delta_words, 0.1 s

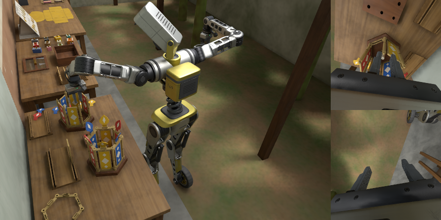R 346 870 1845, 0 100 0, -62 0 -79, 77. L -483 979 1263, -3 100 4, -80 0 -60, 22. Base. Camera 1233, 3 63 77, 100 -5 0

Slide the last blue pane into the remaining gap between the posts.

R right 0 L right 1 near 48 tipnear 1 cw 2 B500500500
